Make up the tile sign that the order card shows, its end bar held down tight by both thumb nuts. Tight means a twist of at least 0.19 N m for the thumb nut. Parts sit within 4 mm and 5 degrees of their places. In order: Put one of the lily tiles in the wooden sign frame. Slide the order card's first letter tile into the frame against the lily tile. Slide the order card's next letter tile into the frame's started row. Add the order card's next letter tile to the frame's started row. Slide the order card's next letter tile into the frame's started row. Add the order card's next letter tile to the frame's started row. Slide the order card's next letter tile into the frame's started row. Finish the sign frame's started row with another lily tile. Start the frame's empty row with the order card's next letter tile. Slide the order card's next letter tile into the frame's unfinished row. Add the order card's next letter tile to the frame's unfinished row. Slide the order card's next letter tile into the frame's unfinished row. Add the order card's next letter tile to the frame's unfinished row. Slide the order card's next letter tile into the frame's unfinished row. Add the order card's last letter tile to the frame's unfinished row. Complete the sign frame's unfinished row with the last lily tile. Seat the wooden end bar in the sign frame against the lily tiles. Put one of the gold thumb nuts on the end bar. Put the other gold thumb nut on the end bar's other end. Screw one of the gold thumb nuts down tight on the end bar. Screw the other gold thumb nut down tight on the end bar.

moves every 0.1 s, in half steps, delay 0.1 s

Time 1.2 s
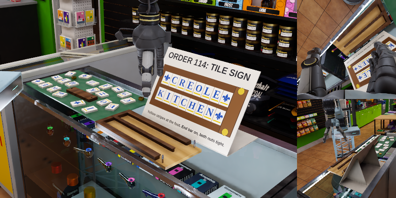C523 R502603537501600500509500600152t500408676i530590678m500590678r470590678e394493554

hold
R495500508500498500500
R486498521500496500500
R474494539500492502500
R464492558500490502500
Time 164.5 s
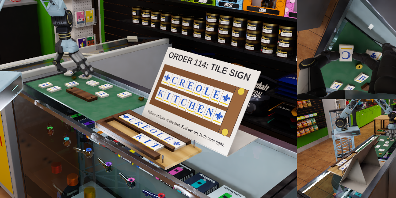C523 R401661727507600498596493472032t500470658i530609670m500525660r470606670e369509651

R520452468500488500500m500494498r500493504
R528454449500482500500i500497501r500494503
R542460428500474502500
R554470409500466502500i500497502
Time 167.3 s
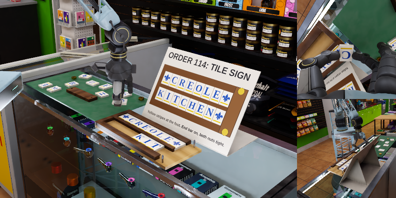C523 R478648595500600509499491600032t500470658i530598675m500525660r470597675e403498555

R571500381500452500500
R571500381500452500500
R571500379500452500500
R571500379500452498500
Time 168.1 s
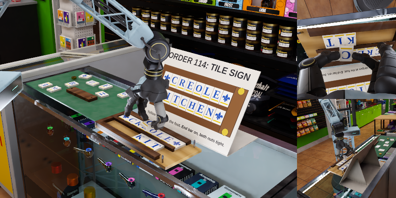C523 R505648549494600507443491582032t500470658i530598675m500525660r470597675e413515527

R562506394500486498500
R554514407498492498500
R544524426498496498500
R534530447
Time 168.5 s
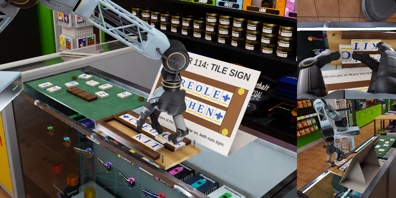C523 R517650528494600507435491576032t500470658i530598675m500525660r470597675e418526517

R524530466
R514522479
R505512490
hold
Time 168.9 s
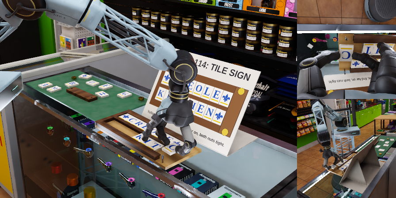C523 R521656522494600507435491575032t500470658i530598675m500525660r470597675e422534514

R500500500
hold
hold
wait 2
R500520498506500505500
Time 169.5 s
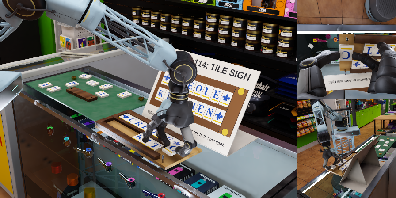C523 R522656521495600506435492576032t500470658i530598675m500525660r470597675e422534514

R502538498511500509500t500503499i500501500r500502499
R502546496509500509500i500503499m500495498r500503499
R500532500i500504498r500504498
R493516505i500504498r500504498
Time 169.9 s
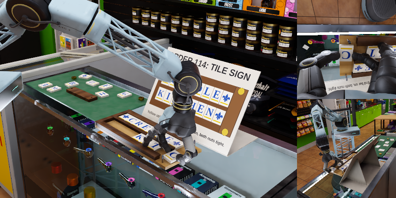C523 R522662521490599512436484575032t500470658i530601674m500525660r470600673e425540511

R491512509i500503498r500503498
R486510517i500502499r500503499
R480508522t500502500i500502499r500502499
R484506518
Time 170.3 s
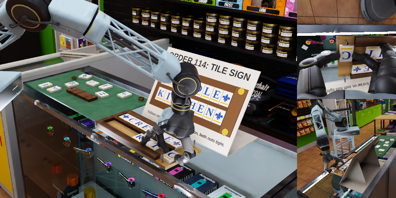C523 R520663523489599512436484575032t500470657i530605671m500526661r470606670e425541511

hold
hold
R495504506500500500500i500500499m500496498r500501500
R493502509t500501500i500500499m500499499r500500501
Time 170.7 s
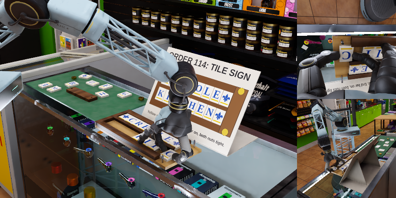C523 R519663524489599512436484575032t500470658i530607670m500526661r470607670e425539512

R489500513502500500500t500499500i500501500m500501500r500499500
R486496517i500500501
R477496526t500498500m500501500r500499500
R468498537t500498500m500502500
